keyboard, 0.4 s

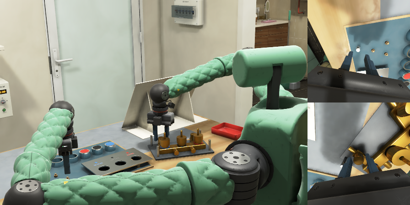R 12 687 1715, 0 100 0, 92 0 -40, 40. L -333 650 1366, 0 100 0, -23 0 97, 35. Camera 737, -1 29 96, 100 3 0

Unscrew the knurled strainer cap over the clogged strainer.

R> x40
